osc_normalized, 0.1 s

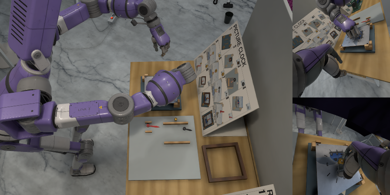R 586 -36 35, 0 0 -100, -66 75 0, 8, tips 18 30 107, 18 64 108, 7 43 74, -10 40 66. L 616 152 77, 0 -1 -100, -49 87 -1, 16, tips 15 -25 125, 15 -68 125, 6 -43 74, -10 -41 66. Base. Camera 441 -651 1043, 6 50 -86, 98 -18 -4

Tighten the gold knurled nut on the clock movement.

[0.000, 0.000, 0.000, -0.007, 0.004, -0.288, 0.84, -0.003, -0.026, 0.001, -0.002, 0.009, 0.001, 0.000, 0.000, 0.000, 0.000, 0.000, 0.000, 0.000, 0.000, 0.000, 0.000, 0.000, 0.000, 0.68, 0.000, 0.000, 0.000, 0.000, 0.000, 0.000, 0.000, 0.000, 0.000, 0.000, 0.000, 0.000, 0.000, 0.000, 0.000]
